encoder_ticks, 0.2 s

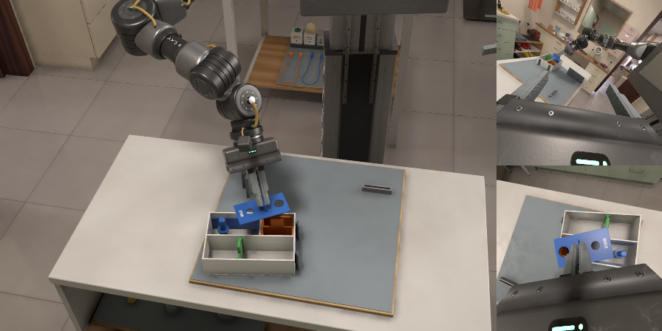R joints 73 48 -85 106 -53 -30 -64, 606 -256 984, 54 22 -81, 32 -95 -4, 3. L joints 0 56 6 127 -48 33 -106, 391 234 1145, 19 -98 -7, -94 -20 27, 110. Torso joints 829. Camera 1471 -172 1918, -72 -9 -69, -6 100 -6
2884,2599,1084,3258,1447,1704,1321,3,2043,2685,2117,3490,1507,2423,847,110,829

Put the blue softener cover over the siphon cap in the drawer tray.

2883,2617,1070,3262,1417,1617,1483,0,2043,2685,2116,3489,1507,2423,846,110,829
